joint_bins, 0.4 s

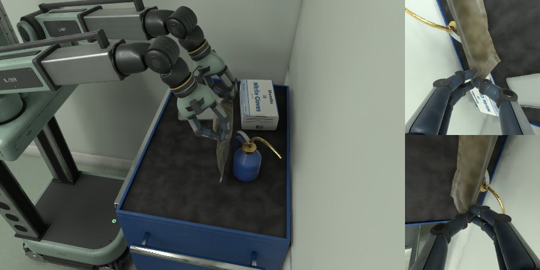R joints 6 106 180 4 -74 -26, 754 -232 194, 53 0 -85, 80 34 50, 0, tips 0 -7 146, 12 4 148, -12 5 148. L joints -22 104 223 -12 -75 3, 756 -68 192, 53 0 -85, -80 34 -50, 0, tips 0 9 146, 12 -4 147, -12 -2 147. Torso joints 692. Camera 821 -793 733, -14 71 -69, 98 19 0

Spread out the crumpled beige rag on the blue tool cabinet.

128 128 128 128 128 128 0 128 128 128 128 128 128 128 128 128 128 128 128 128 128 128 0 128 128 128 128 128 128 128 128 128 128
